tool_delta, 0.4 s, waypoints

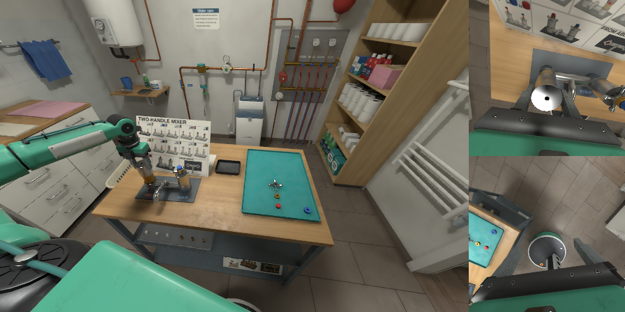R 522 327 113, 0 100 0, 57 0 -82, 110. L -415 493 509, 0 100 0, 100 0 -8, 54. Base. Camera 1469, 0 65 76, 100 0 0

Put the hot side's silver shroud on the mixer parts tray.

R500500500 L501506424500500500494 B500500500
